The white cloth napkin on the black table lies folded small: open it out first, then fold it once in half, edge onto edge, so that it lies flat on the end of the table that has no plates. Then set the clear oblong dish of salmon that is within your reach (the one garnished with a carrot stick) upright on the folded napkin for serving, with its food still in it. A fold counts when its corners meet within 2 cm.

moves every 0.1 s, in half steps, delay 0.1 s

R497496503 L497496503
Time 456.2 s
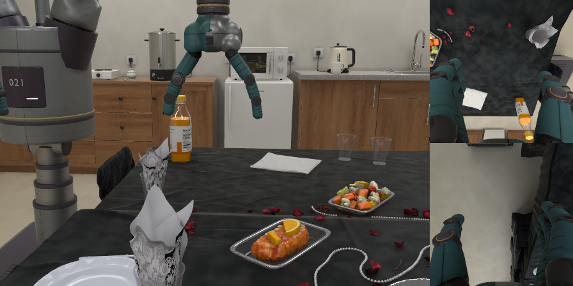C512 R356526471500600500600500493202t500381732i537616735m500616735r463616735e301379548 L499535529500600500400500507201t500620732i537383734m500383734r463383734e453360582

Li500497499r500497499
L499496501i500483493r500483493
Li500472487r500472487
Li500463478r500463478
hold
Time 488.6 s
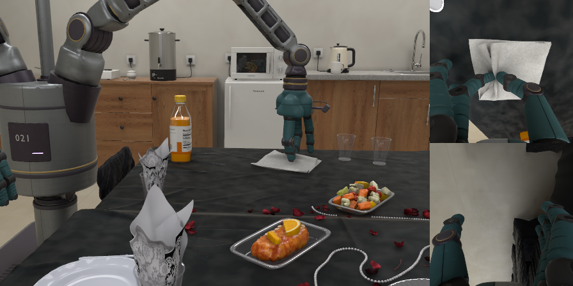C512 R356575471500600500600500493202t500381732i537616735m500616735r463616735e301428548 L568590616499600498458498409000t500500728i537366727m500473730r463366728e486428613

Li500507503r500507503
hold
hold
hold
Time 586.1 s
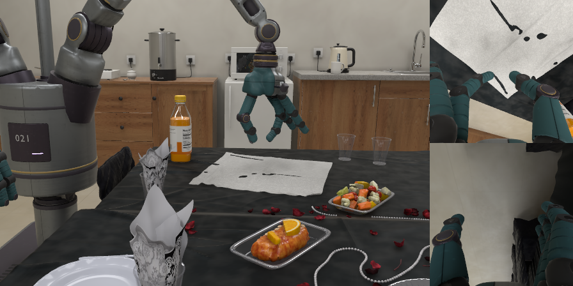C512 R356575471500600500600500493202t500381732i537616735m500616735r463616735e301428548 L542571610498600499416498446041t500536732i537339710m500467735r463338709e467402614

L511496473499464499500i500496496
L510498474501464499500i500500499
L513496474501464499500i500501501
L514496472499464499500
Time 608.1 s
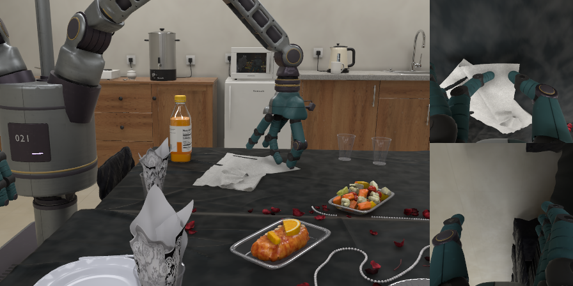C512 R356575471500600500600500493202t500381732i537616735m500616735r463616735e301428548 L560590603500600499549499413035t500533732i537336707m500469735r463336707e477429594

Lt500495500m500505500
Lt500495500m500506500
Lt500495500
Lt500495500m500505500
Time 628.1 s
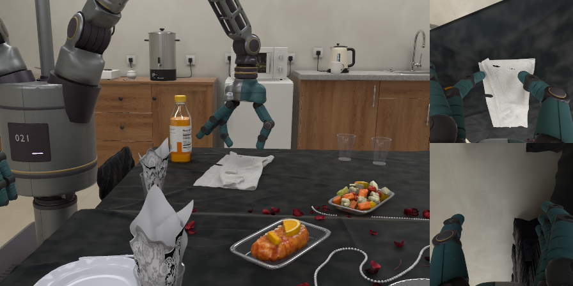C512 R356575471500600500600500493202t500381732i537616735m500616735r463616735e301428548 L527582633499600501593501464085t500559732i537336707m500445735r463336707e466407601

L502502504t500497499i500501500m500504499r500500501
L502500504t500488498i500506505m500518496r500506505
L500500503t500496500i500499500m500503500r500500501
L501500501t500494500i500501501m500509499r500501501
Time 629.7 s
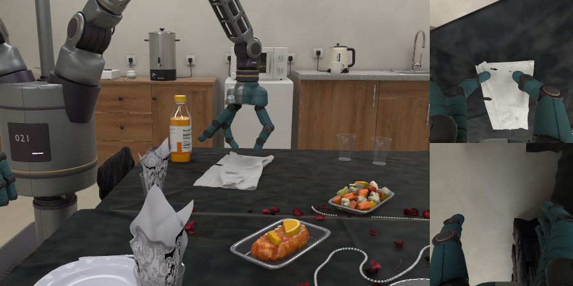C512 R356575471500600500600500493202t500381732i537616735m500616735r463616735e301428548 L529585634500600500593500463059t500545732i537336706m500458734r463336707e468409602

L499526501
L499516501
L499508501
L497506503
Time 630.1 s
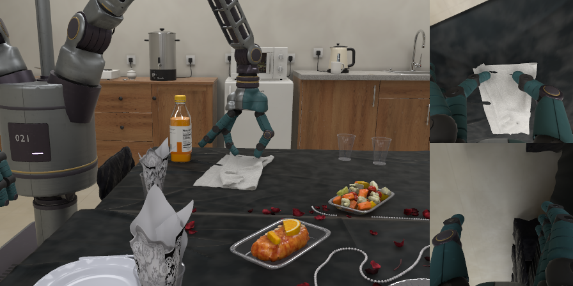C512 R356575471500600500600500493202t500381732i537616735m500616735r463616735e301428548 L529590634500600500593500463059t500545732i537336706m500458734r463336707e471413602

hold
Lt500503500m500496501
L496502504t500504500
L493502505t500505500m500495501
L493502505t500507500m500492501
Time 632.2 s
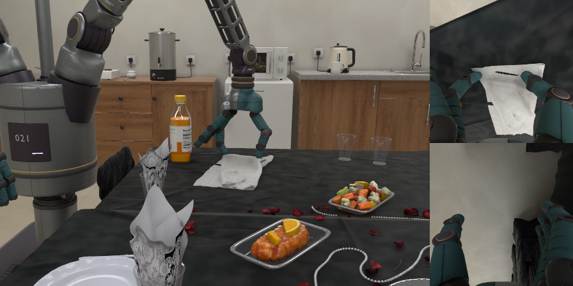C512 R356575471500600500600500493202t500381732i537616735m500616735r463616735e301428548 L524590636499600500593501463106t500569731i537337707m500434734r463337708e470412603

L492502503t500500501i500499500m500499501r500499500
L492502503t500506501i500498498m500493501r500498499
L492502503t500502500m500496501
L490502505t500507500m500488501
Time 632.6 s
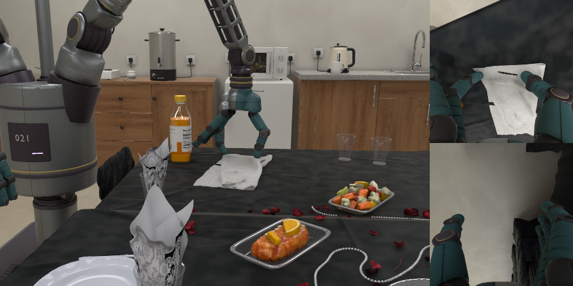C512 R356575471500600500600500493202t500381732i537616735m500616735r463616735e301428548 L523590636500600500593500463103t500569732i537337708m500438734r463336707e470411604

L490502505t500502500m500492501
L490502505t500507500m500484501
L490502505t500509500m500481501
Lt500510500m500480501
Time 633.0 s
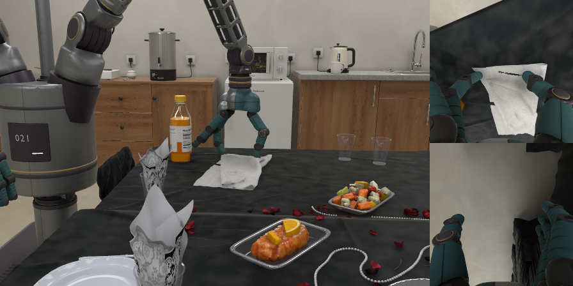C512 R356575471500600500600500493202t500381732i537616735m500616735r463616735e301428548 L522590637499600500593500463110t500573732i537336707m500435734r463337708e470411604

Lt500505500m500482500
Lt500500499m500487500
Lt500498500
Lt500495500i500501501m500502500r500500499
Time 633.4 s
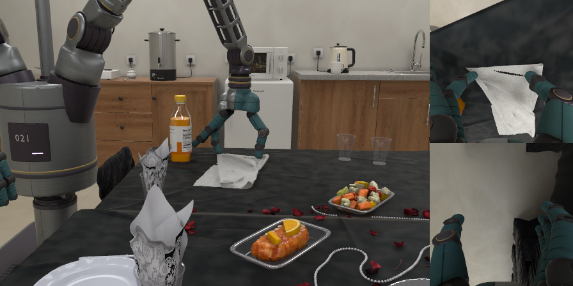C512 R356575471500600500600500493202t500381732i537616735m500616735r463616735e301428548 L522590637499600500593501463132t500580732i537336707m500420735r463337708e470411604

Lt500491500i500507506m500513500r500503503
Lt500486500i500510508m500523499r500507506
Lt500481500i500510508m500530499r500509507
Lt500484500i500510508m500525499r500511509
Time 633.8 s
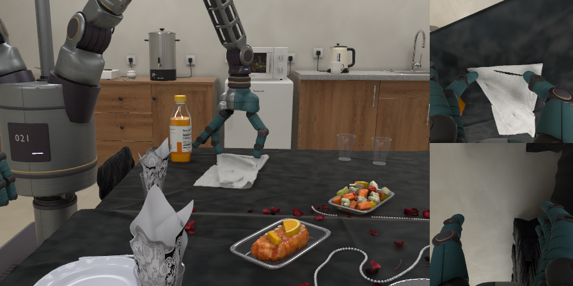C512 R356575471500600500600500493202t500381732i537616735m500616735r463616735e301428548 L521590637499600500593500463111t500571732i537344713m500432734r463343713e470410605

Lt500483498i500510507m500520498r500510508
Lt500485499i500511507m500511499r500511507
Lt500488499i500511507m500506500r500506504
Lt500492500i500511506m500502501r500503502
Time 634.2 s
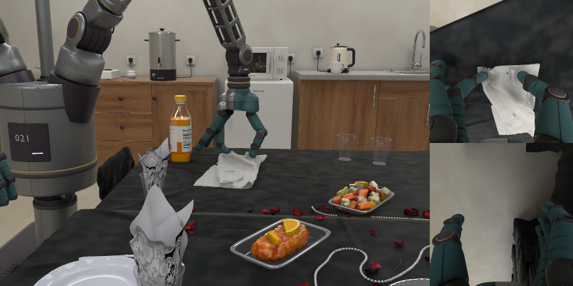C512 R356575471500600500600500493202t500381732i537616735m500616735r463616735e301428548 L522591637500600500593500463075t500556731i537354721m500453732r463355722e470410605

Li500511506m500501501r500495496
Li500507504m500500501r500491494
Lt500497501i500498499m500499501r500489492
Lt500498501i500493496r500492495
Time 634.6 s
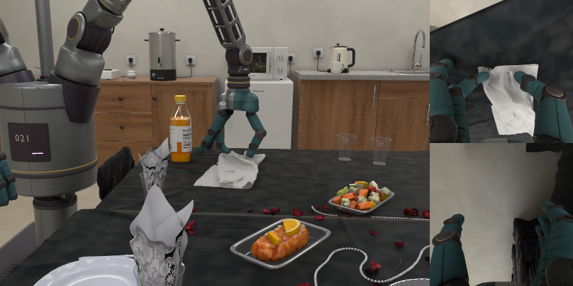C512 R356575471500600500600500493202t500381732i537616735m500616735r463616735e301428548 L521591637500600500593500463068t500550731i537367728m500454733r463361726e470410605

L499500501t500500501i500487493m500498501r500493495
L500502500t500503500i500482488m500497501r500484488
L503502500t500509500i500480486m500492501r500487490
L504502498t500505500i500482486m500496501
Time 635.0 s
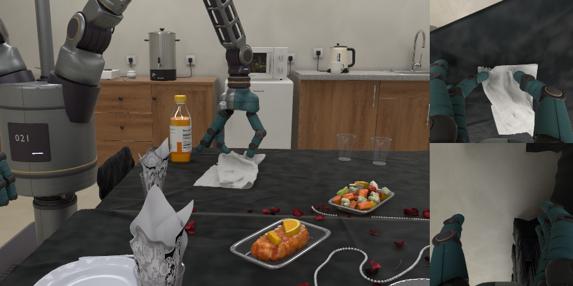C512 R356575471500600500600500493202t500381732i537616735m500616735r463616735e301428548 L522590637500600500593500463068t500549731i537354721m500453733r463354722e470410605

L504502498t500510500m500491501r500494495
L503502500t500506501m500494502r500493494
L503502500t500512501m500487502
L503502500t500507501m500491502r500494494
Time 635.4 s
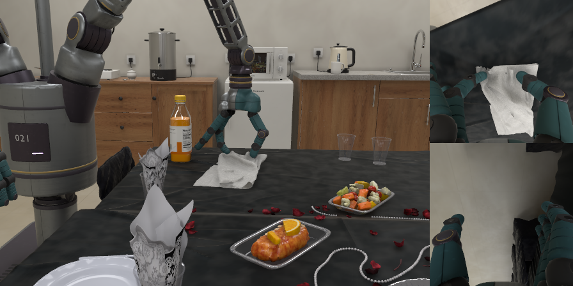C512 R356575471500600500600500493202t500381732i537616735m500616735r463616735e301428548 L523590636500600500593500463080t500557731i537337707m500448734r463346715e470411604

L503502500t500512500m500485501r500494494
L503502500t500507500m500488501
L503502500t500511499m500483500r500495495
L503502500t500507500r500494495
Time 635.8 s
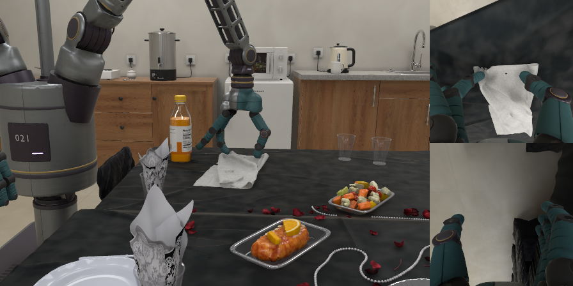C512 R356575471500600500600500493202t500381732i537616735m500616735r463616735e301428548 L524590636499600500593501463100t500567732i537337707m500439734r463346716e470412603

L503502500t500510500m500482500
L501502499t500508500m500485500
L501502499t500509500m500486500r500494494
L503500500t500510500m500488500r500494494
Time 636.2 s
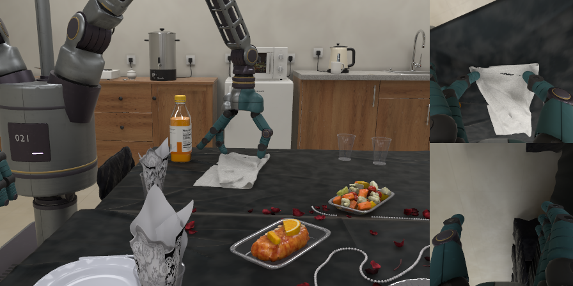C512 R356575471500600500600500493202t500381732i537616735m500616735r463616735e301428548 L525591635499600500593501463120t500575732i537336707m500426734r463345714e471412603

L504500498
L504500498t500504500r500493494
L503500500t500497500m500502501r500490491
L503500500t500491500i500503503m500511501r500493494
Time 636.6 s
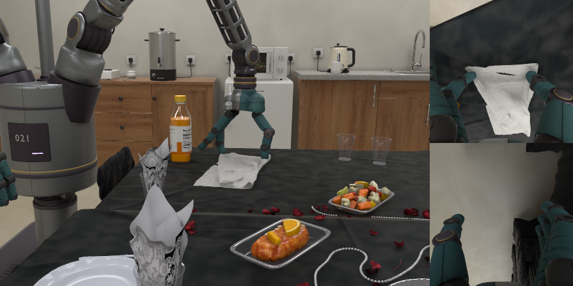C512 R356575471500600500600500493202t500381732i537616735m500616735r463616735e301428548 L526591635499600500593501463137t500582732i537336707m500417734r463345715e471413602

L503500500t500487500i500510508m500519501r500501500
L504500498t500486500m500522500
L504502498t500494500i500504503m500513500r500498498
L506502500t500505500i500495496m500498500
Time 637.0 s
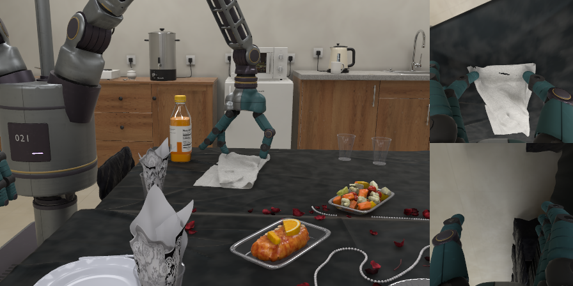C512 R356575471500600500600500493202t500381732i537616735m500616735r463616735e301428548 L527590634499600500593501463116t500572732i537344713m500428734r463348717e471413602

Lt500515500i500491493m500486500r500492494
L501498501t500517500i500492494m500484500
L499488501t500515500m500484501r500493495
L496478502500502497500t500511499m500488500r500494494
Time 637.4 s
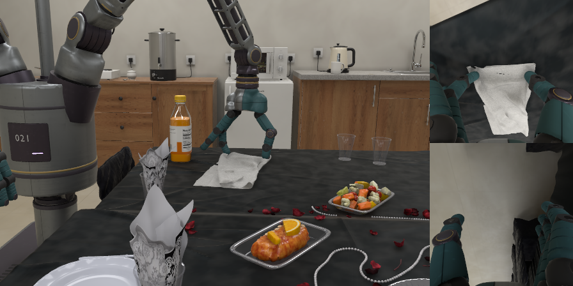C512 R356575471500600500600500493202t500381732i537616735m500616735r463616735e301428548 L528590634499600500593501463130t500581732i537336707m500422734r463345715e471414601

L497464503t500504500m500497500r500494494
L499456501t500498500i500498498m500502500r500494494
L499458501m500504500
L497468500
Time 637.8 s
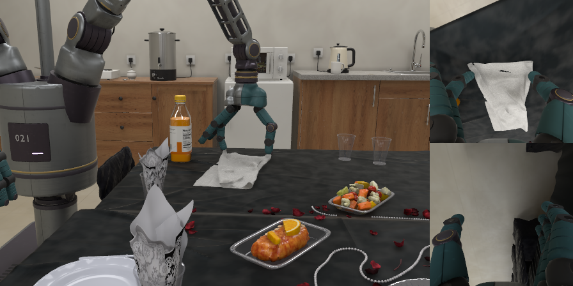C512 R356575471500600500600500493202t500381732i537616735m500616735r463616735e301428548 L528584634501600500592499462148t500589732i537338708m500413735r463338708e468409603

L499482501
hold
hold
hold
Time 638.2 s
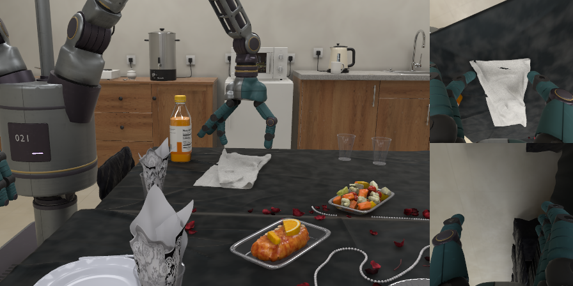C512 R356575471500600500600500493202t500381732i537616735m500616735r463616735e301428548 L528581634500600500592500462143t500587732i537338709m500415735r463336706e465406603

L489496512500502500500t500497500i500498498m500505500
L477494522500506503500t500492500m500511500
L463494534502510504500t500490500m500512500
L455494540502512504500t500491500m500512500
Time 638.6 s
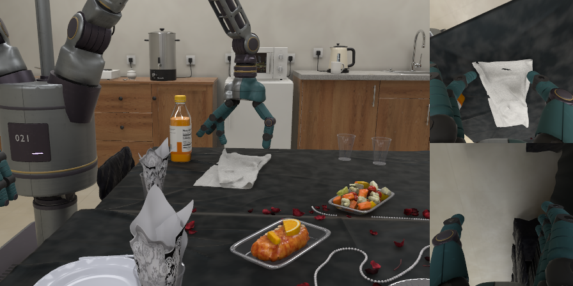C512 R356575471500600500600500493202t500381732i537616735m500616735r463616735e301428548 L526581636499600500592501460136t500585732i537339709m500420735r463336706e465406604

L450494543502512504500t500493500m500505500
L451494545503512506500t500494500m500504500
L451494545503514506500t500493500m500502500
L450496543503514506500t500498500i500498498m500512499r500503503
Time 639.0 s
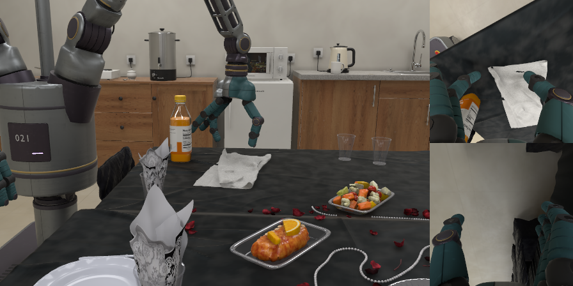C512 R356575471500600500600500493202t500381732i537616735m500616735r463616735e301428548 L517580645497600502587503452117t500576732i537339710m500430735r463336706e464402609

L451498542503512506500i500497497m500501500r500499500
L455500540503512506500t500497500m500503500r500500501
L463514531503508506500t500498500i500494495m500495500r500499499
L473528521m500497500
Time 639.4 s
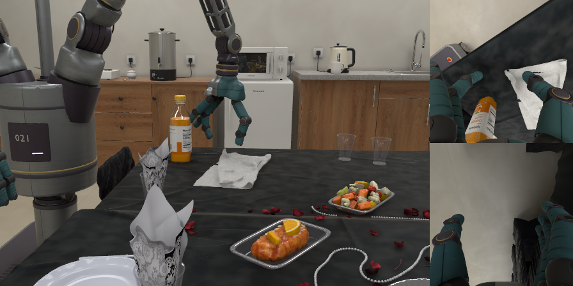C512 R356575471500600500600500493202t500381732i537616735m500616735r463616735e301428548 L507580653495600504582507443109t500573732i537340711m500435734r463335706e464399614

L481536512i500496496r500498498
L482534508r500495495
L479520505
L472506504
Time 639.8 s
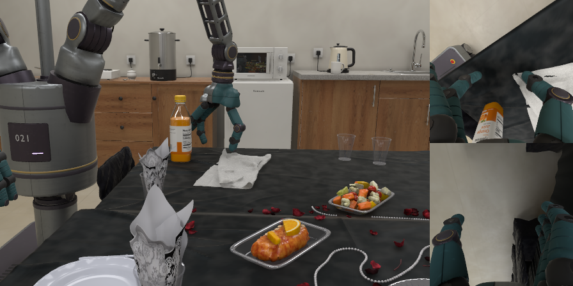C512 R356575471500600500600500493202t500381732i537616735m500616735r463616735e301428548 L502587656493600505581509442110t500571732i537336707m500433734r463339710e468404614

L469496504
L471496506
L473500503
L475502501
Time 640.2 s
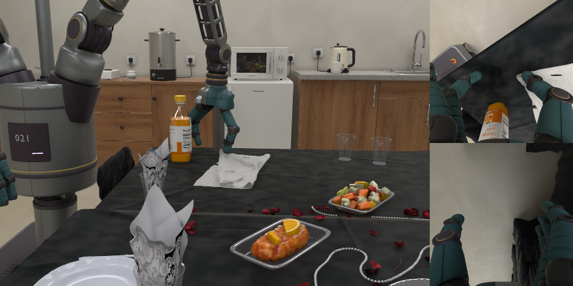C512 R356575471500600500600500493202t500381732i537616735m500616735r463616735e301428548 L496589657493600505581508442110t500571732i537336706m500433734r463339710e468402617

L473502500
L473500500
L476500500t500498500
L482494499
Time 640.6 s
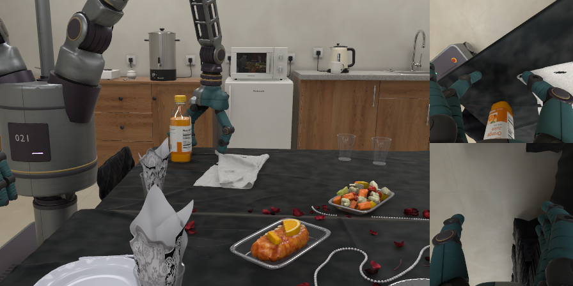C512 R356575471500600500600500493202t500381732i537616735m500616735r463616735e301428548 L491589657494600505581508442111t500572732i537336706m500433734r463339710e467400619

L489470501
L494446500
L496444499
L497458500
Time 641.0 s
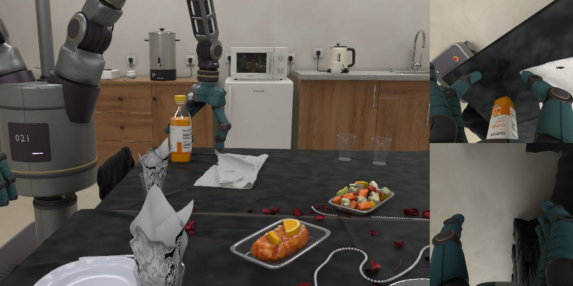C512 R356575471500600500600500493202t500381732i537616735m500616735r463616735e301428548 L489584656494600505581508442109t500570732i537336706m500432734r463339710e462395619

L500478503
hold
hold
hold
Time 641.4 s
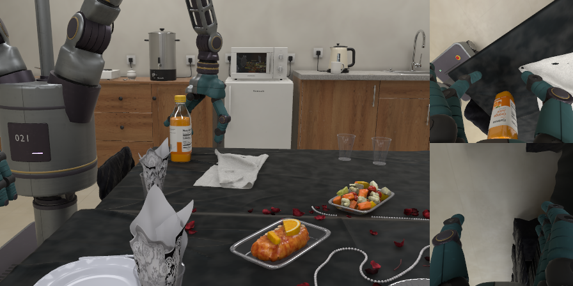C512 R356575471500600500600500493202t500381732i537616735m500616735r463616735e301428548 L489578656493600505581508442109t500570732i537336706m500432734r463339710e457392619

L518490492499500499500t500497500m500503500r500497497
L543486480496500496500t500492500m500509500
L571480467492500490500t500488500m500512500
L587478458491502489500t500488500m500512500e502500504
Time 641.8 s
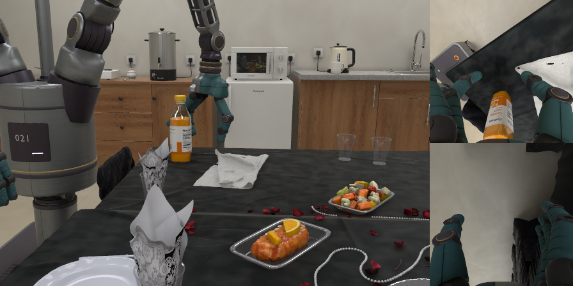C512 R356575471500600500600500493202t500381732i537616735m500616735r463616735e301428548 L495577653495600503581506442100t500566732i537336706m500438734r463341711e457392618

L583478454492512490500t500488500m500512500
L569482454495522493500t500488500m500512500r500495495
L554488452497530494500t500488500m500512500
L544490451498536496500t500488500m500512500
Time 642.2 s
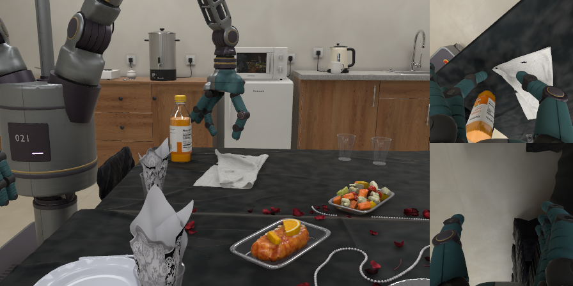C512 R356575471500600500600500493202t500381732i537616735m500616735r463616735e301428548 L512573643500600500575500434071t500552732i537336706m500452734r463341711e458393616

L539490452497538497500t500488500m500512500
L539488452497536497500t500493500m500504500
L540490450499536499500t500493498i500504503m500510497r500496496
L539490449499538499500t500498500i500500501m500502500r500494495
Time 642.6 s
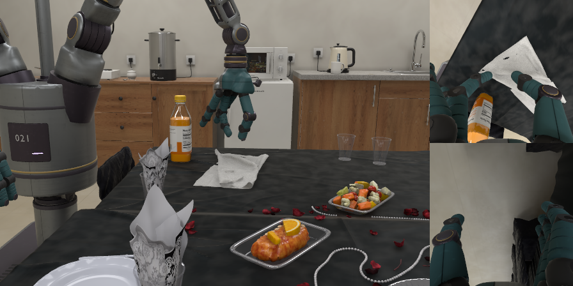C512 R356575471500600500600500493202t500381732i537616735m500616735r463616735e301428548 L519572634500600499557499418049t500541732i537336706m500464734r463342712e458394614

L536492449499538499500t500497500m500503500
L532492450499536499500t500488497i500505504m500516496r500497498
L526494448499536499500t500499501i500499500m500500501r500496496
L520494445497536497500t500497500i500499500m500503500r500498498
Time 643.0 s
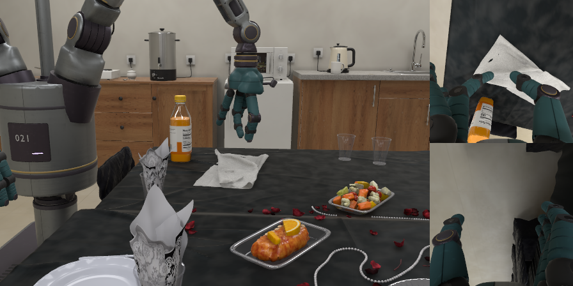C512 R356575471500600500600500493202t500381732i537616735m500616735r463616735e301428548 L528571621500600499528500404030t500533730i537339709m500474732r463339710e459397609

L515494448497538497500t500503502i500496497m500492503r500497497
L508496453499538499500
L505498456499536499500
L499498456499536499500
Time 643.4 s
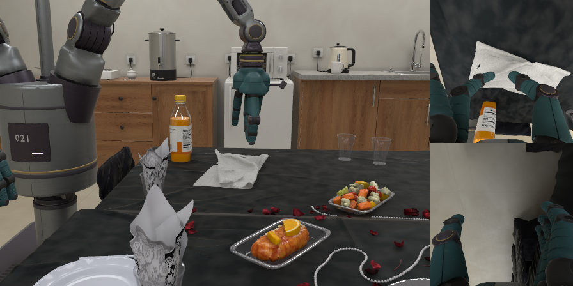C512 R356575471500600500600500493202t500381732i537616735m500616735r463616735e301428548 L531571610500600499500499400038t500535732i537336707m500468734r463336707e459398607

L498498458499536499500
L494498456497536500500
L491500457499536501500
L487502455500536500500
